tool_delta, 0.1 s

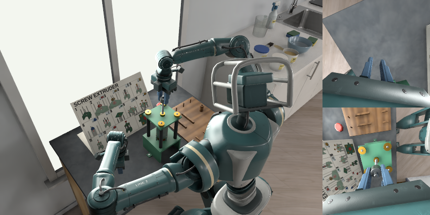R 25 759 873, 1 100 1, 71 0 -70, 27. L -164 1006 675, -1 100 1, -13 -1 99, 22. Base. Camera 1090, 1 68 73, 100 -2 0

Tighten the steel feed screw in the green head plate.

R501501499501500500515 L500500500 B500500500
